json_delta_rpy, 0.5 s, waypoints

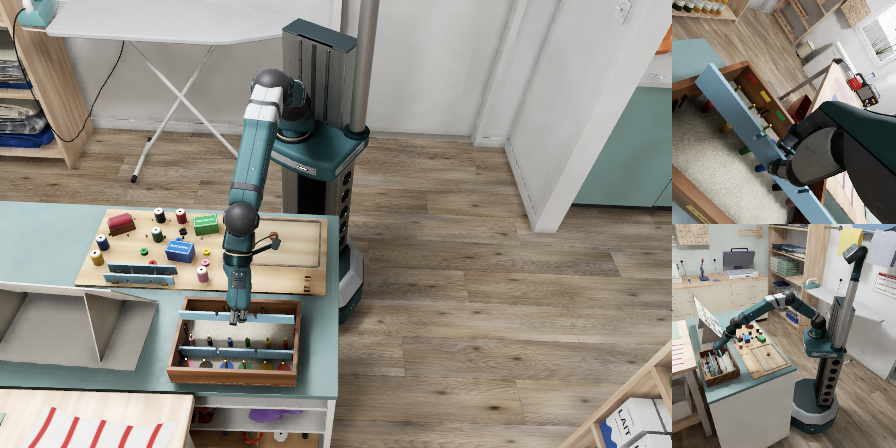R 707 304 101, 9 -12 -99, 81 59 1, 0, tips 16 40 124, 21 55 125, 4 54 125. Base. Camera 1170 797 1133, -60 -33 -73, -53 85 6

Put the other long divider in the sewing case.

{"arm": {"position": {"x": -17.8, "y": 39.4, "z": 0.0}, "rotation": {"roll": -0.1, "pitch": 0.0, "yaw": 3.4}, "thumb": {"thumb_x": 1.8, "thumb_y": 17.6, "thumb_z": -7.0}, "index": {"index_x": -1.0, "index_y": -11.9, "index_z": -5.0}, "middle": {"middle_x": 0.7, "middle_y": -5.5, "middle_z": -2.2}}, "base": {"forward": 0.0, "left": 0.0, "turn_left": -4.2}}
